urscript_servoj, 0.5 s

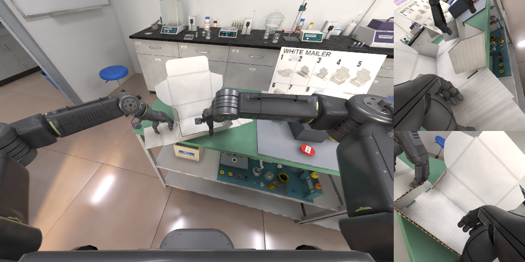R joints 92 35 -93 117 56 -76 73, 501 -45 879, -1 -1 -100, 97 24 -1, 66, tips 12 0 105, 17 78 105, 3 79 106, -11 79 102, -23 79 90. L joints 84 51 -93 97 99 -48 -25, 539 151 817, 0 0 -100, -43 90 0, 44, tips 12 -11 105, 17 -68 106, 3 -68 105, -10 -68 102, -23 -70 92. Torso joints 600. Base. Head 0 48. Camera 133 0 1268, 67 0 -75, 0 -100 0
servoj([1.6061, 0.6167, -1.6150, 2.0425, 0.9783, -1.3179, 1.2709]) # right
rq_move(46) # right
set_thumb([0.012, 0.000, 0.105]) # right
set_index([0.017, 0.078, 0.105]) # right
set_middle([0.003, 0.079, 0.106]) # right
set_ring([-0.011, 0.079, 0.102]) # right
set_little([-0.023, 0.079, 0.090]) # right
servoj([1.4588, 0.8881, -1.6177, 1.6848, 1.7362, -0.8432, -0.4315]) # left
rq_move(114) # left
set_thumb([0.012, -0.011, 0.105]) # left
set_index([0.017, -0.068, 0.106]) # left
set_middle([0.003, -0.068, 0.105]) # left
set_ring([-0.010, -0.068, 0.102]) # left
set_little([-0.023, -0.070, 0.092]) # left
set_torso([0.600])
set_base([0.000, 0.000, 0.0000])
set_head([-0.0014, 0.8392])

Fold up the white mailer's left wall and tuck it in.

servoj([1.6046, 0.6135, -1.6157, 2.0326, 0.9806, -1.3139, 1.2652]) # right
rq_move(47) # right
set_thumb([0.012, 0.001, 0.104]) # right
set_index([0.017, 0.079, 0.105]) # right
set_little([-0.024, 0.080, 0.089]) # right
servoj([1.4310, 0.8765, -1.6204, 1.6621, 1.7312, -0.8245, -0.4501]) # left
rq_move(115) # left
set_thumb([0.013, -0.011, 0.104]) # left
set_index([0.018, -0.067, 0.105]) # left
set_middle([0.003, -0.069, 0.105]) # left
set_base([0.000, 0.000, 0.0001])
set_head([-0.0031, 0.8387])
